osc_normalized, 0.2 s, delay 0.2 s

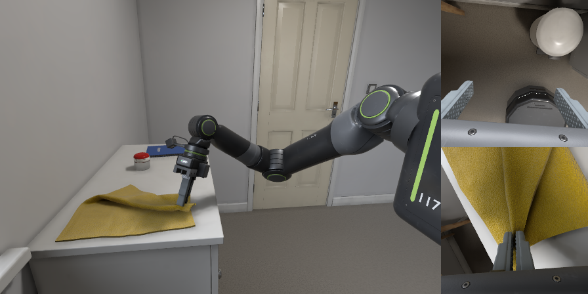R 549 -351 995, 30 31 -90, -39 -83 -41, 4. L 641 234 894, 0 0 -100, 0 -100 0, 110. Camera 515 220 1328, -11 -95 -30, -99 12 1

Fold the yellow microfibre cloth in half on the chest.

[-0.001, 0.003, -0.004, 0.003, 0.000, -0.004, 0.55, 0.000, 0.000, 0.000, 0.000, 0.000, 0.000, -1.00]
